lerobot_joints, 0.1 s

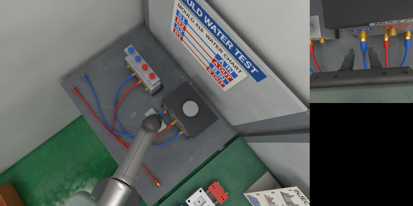R joints 1 35 9 83 -9 40 30, 710 45 154, 39 1 -92, -30 -94 -14, 32. Torso joints 445. Camera 579 -2 1137, 17 10 -98, 55 -84 1
{"j1.pos": 1.4, "j2.pos": 34.6, "j3.pos": 8.5, "j4.pos": 82.5, "j5.pos": -9.2, "j6.pos": 40.5, "j7.pos": 29.7, "grip.pos": 29, "t1.pos": 445.1}

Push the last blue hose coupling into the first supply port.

{"j1.pos": 0.2, "j2.pos": 32.3, "j3.pos": 10.2, "j4.pos": 84.4, "j5.pos": -9.5, "j6.pos": 39.6, "j7.pos": 27.5, "grip.pos": 29, "t1.pos": 445.1}
